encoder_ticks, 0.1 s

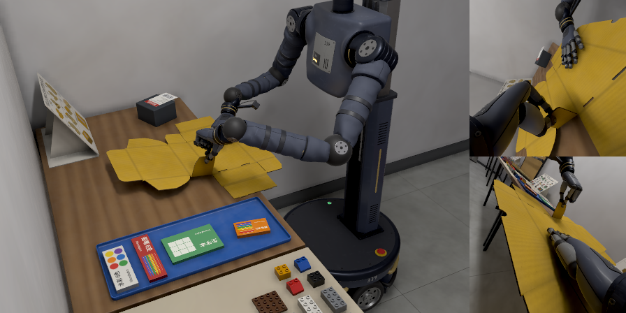R joints -1 33 -21 112 57 -43 -31, 461 -121 754, 24 28 -93, 61 70 37, 29, tips 56 104 74, 27 142 98, 5 153 102, -17 144 98, -40 123 85. L joints 44 25 -32 82 81 -70 -73, 614 90 879, 36 -24 -90, 7 97 -24, 0, tips 15 -28 123, 19 -40 121, 6 -45 63, -10 -42 56, -22 -42 51. Torso joints 655. Base. Camera 1060 1442 1733, -32 -79 -52, -91 40 -5
2041,2426,1812,3320,2694,1560,1701,29,56,104,74,27,142,98,5,153,102,-17,144,98,-40,123,85,2548,2337,1682,2977,2969,1252,1214,0,15,-28,123,19,-40,121,6,-45,63,-10,-42,56,-22,-42,51,655,0,0,2048

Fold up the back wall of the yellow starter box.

2048,2422,1807,3315,2675,1540,1717,26,56,104,74,26,144,94,4,148,107,-18,144,98,-40,123,85,2509,2361,1661,3090,2875,1311,1254,0,20,-63,108,25,-13,102,6,-45,63,-10,-42,56,-21,-41,52,655,0,0,2048
